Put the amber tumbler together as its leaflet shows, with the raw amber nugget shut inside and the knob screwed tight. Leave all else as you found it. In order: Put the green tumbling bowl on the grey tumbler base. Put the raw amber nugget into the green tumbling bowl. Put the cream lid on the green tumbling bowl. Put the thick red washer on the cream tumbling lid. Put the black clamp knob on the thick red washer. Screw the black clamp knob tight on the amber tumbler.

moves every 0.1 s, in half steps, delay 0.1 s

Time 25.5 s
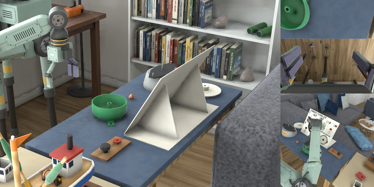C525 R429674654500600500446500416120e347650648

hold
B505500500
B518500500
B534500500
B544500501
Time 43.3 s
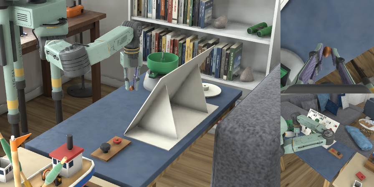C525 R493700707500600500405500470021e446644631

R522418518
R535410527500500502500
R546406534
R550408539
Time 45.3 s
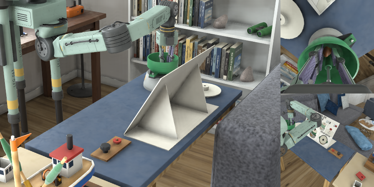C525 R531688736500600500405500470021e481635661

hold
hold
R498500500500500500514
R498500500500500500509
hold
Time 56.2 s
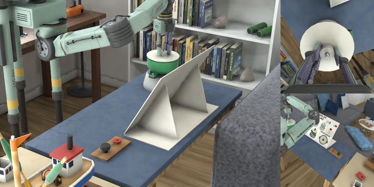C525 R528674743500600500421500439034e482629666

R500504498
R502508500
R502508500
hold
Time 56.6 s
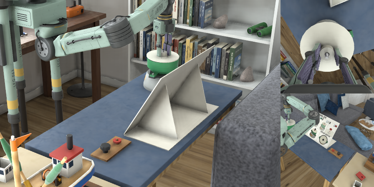C525 R528675743499600501421499439034e483630666

hold
R502496500497500494500
R502488500493500493500
hold
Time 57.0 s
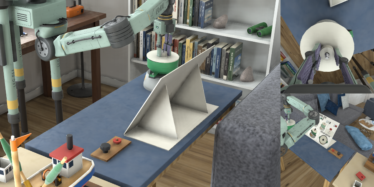C525 R528674743501600499421500439033e482629667

R500498498
R502504498
R502504498
hold
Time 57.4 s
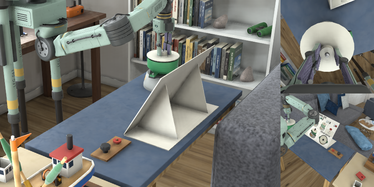C525 R528674743501600498421500439033e482628667

R500502500
R500502498
R498502498
R500506498
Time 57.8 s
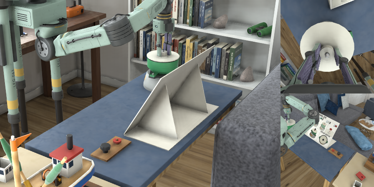C525 R528674743502600498421500439033e482628667

R502508498
hold
hold
hold
R500502498500500500514
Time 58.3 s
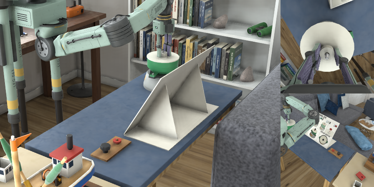C525 R528675743502600498421500439033e483629667

hold
hold
hold
hold
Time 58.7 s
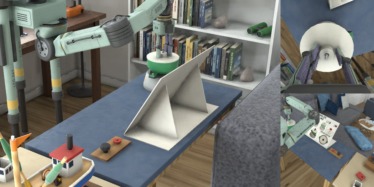C525 R528676742501600498421500439048e482629667

hold
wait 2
R500474500502500502500
R500446500504500504500
R499428494504498502500
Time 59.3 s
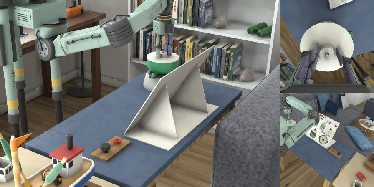C525 R528672743501600499421500439048e482627667

R496430484
R485438455500498500500
R472454426500496502500
R468470407
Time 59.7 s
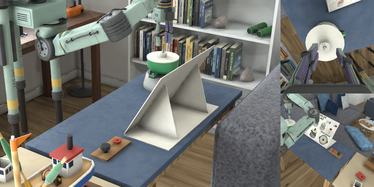C525 R526658736500600500422501437048e476623662

R467482399498496500500
R467494397498496500500
R465500395
R465504397500498502500e419498440
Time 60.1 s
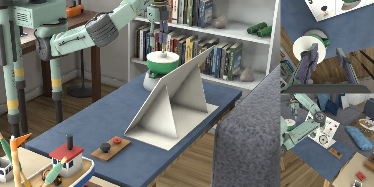C525 R519655715501600500424501435048e463626648

R465508397498496502500e412496443
R466510399e418506450
R467512399500498500500e413500457
R467512399500498502500e414502463
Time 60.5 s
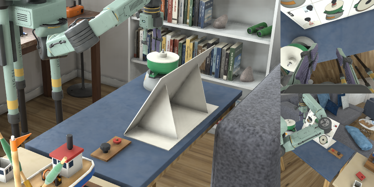C525 R511657693500600500425500434048e444626636

R466514399498496502500e420512466
R465518397498496500500e415506473
R467518399500496500500e417504478
R467520397e424512482
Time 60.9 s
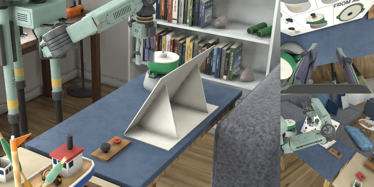C525 R504660672500600500427500432048e426627630

R469522399500498500500e427504489
R469524399498498500500e431504493
R467526399498496500500e441516492
R467532399e443512496
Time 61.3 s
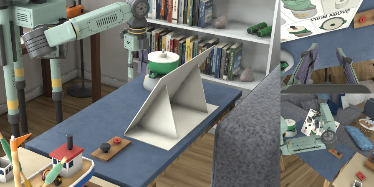C525 R497665650500600501428501430048e412630628

R467536399498498500500e440504500
R464538401498496500500e450512499
R464542403e457524496
R469552409500496500500e465536494
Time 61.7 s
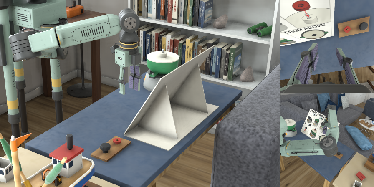C525 R490672629500600501430500428048e401633628

R471558416
R475570430498498500500
R480578446498498500500
R489572467498498500500
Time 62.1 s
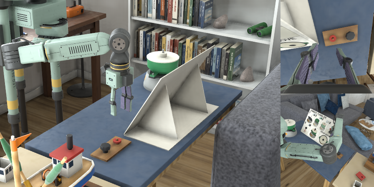C525 R484686613500600501432500427048e396642626

R496556484498498500500
R500530498
hold
hold
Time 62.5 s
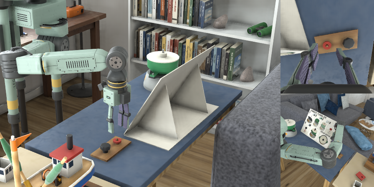C525 R483696609500600500433500426048e395646626

hold
hold
R502516500
R502532502
R500544502
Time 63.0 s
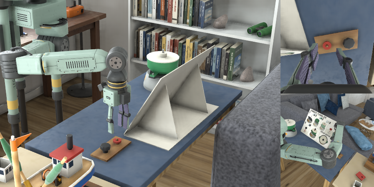C525 R483698609500600500433500426048e395648625

R500546500
R500538500
R500528500
R498516500
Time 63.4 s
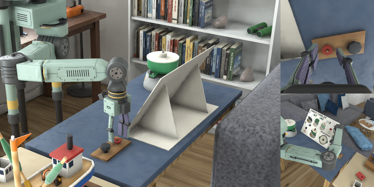C525 R483706610500600500433500426048e394651625

hold
hold
R500498500
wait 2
R500500500500500500460
